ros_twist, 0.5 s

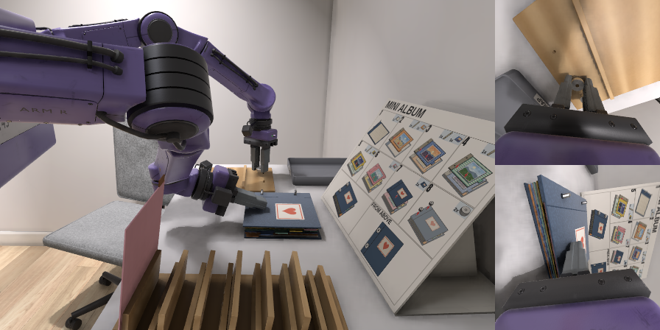R 544 65 47, 92 -9 -37, 37 -3 93, 0. L 632 351 35, 0 0 -100, -59 80 0, 24. Base. Camera 342 -581 348, 25 92 -30, 97 -26 0

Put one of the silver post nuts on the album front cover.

right_twist: {linear: {x: -0.001, y: 0.000, z: -0.005}, angular: {x: 0.00, y: 0.00, z: 0.00}}
right_gripper: {position: 0.000}
left_twist: {linear: {x: 0.004, y: -0.031, z: 0.051}, angular: {x: 0.00, y: 0.00, z: 0.27}}
left_gripper: {position: 0.020}
cmd_vel: {linear: {x: 0.000, y: 0.000}, angular: {z: 0.000}}
